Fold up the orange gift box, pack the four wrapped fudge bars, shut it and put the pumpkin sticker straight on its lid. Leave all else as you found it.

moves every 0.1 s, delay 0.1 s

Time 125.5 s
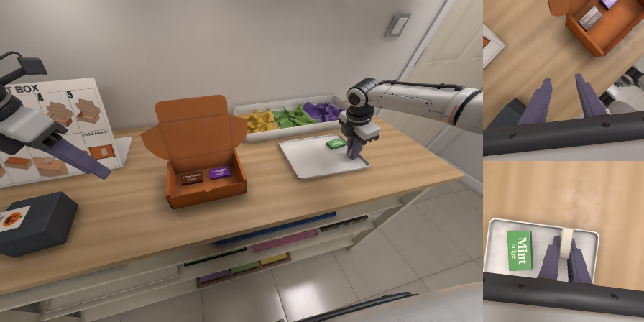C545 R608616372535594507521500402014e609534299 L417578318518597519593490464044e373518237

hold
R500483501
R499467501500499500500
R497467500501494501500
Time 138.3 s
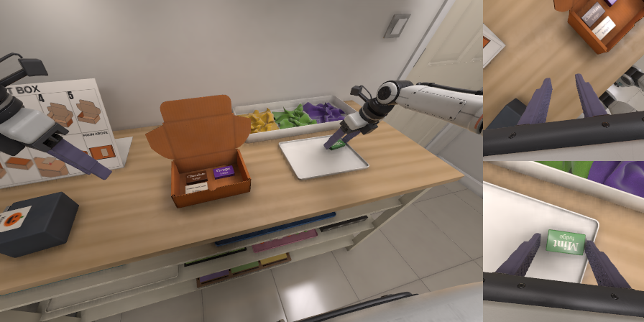C545 R597615390488593534592498539084e615537294 L417578318518597519593490464044e373518237

R499505498499500502460
hold
R499505498498500501460
R499505498498500501490
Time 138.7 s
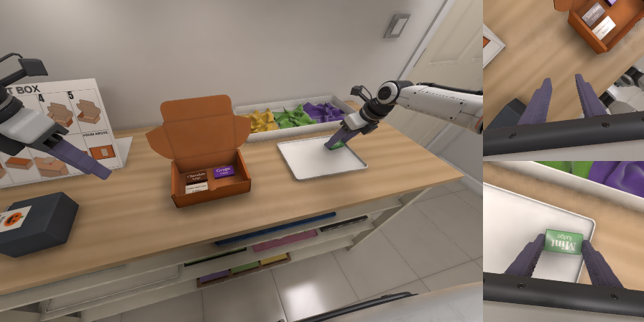C545 R597615390488593534592498539069e615537294 L417578318518597519593490464044e373518237

R499505498499500501490
R499505498499500501490
hold
hold
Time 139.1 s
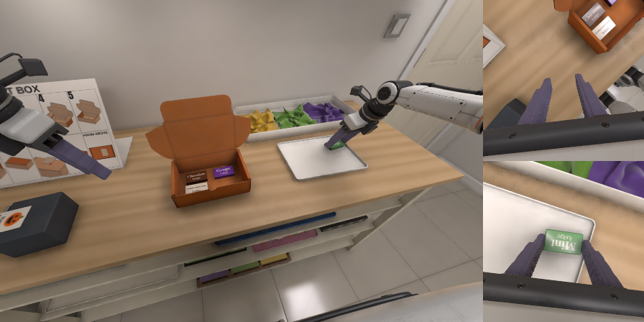C545 R597615390488593534592498539069e615537294 L417578318518597519593490464044e373518237

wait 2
R499493499e499494501 Le500500500
R499481499
R500472500499500501500
R500473499
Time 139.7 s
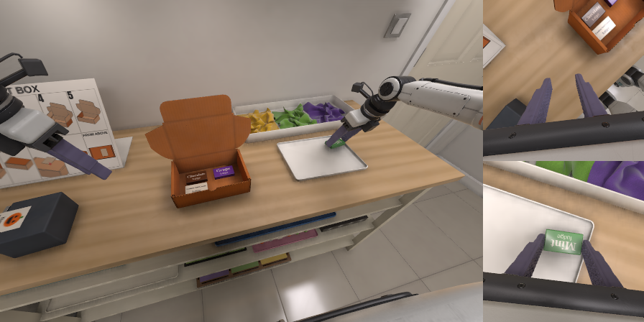C545 R596611389487594533592499539069e615535294 L417578317518597519593490464044e373518237

R500484500
hold
hold
R476491485500501500500
